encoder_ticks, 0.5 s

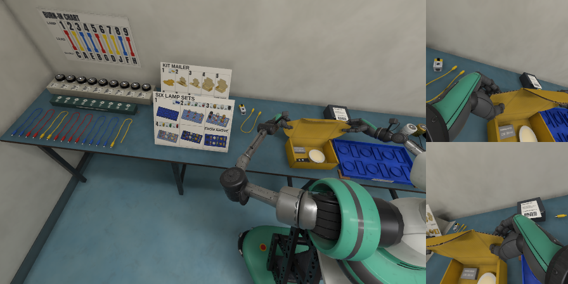R joints 46 51 -53 89 93 -27 40, 590 -132 973, 6 86 -51, 99 -11 -7, 16, tips 15 32 124, 21 64 125, 4 61 125, -13 62 121, -27 65 109. L joints 37 54 -45 95 86 -26 46, 573 156 971, 11 -86 -50, -98 -17 7, 18, tips 15 -29 124, 21 -61 125, 4 -63 125, -13 -63 121, -27 -64 110. Torso joints 316. Base. Camera -142 527 1746, 58 2 -82, 10 -99 5
2569,2627,1444,3059,3102,1740,2498,16,15,32,124,21,64,125,4,61,125,-13,62,121,-27,65,109,2463,2667,1538,3126,3027,1753,2567,18,15,-29,124,21,-61,125,4,-63,125,-13,-63,121,-27,-64,110,316,0,0,2048

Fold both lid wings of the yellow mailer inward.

2569,2627,1444,3059,3102,1740,2498,0,15,41,125,21,56,125,4,52,125,-13,52,122,-27,57,109,2463,2667,1538,3126,3028,1753,2567,3,15,-36,124,21,-51,125,4,-55,125,-13,-54,121,-27,-54,110,316,0,0,2048
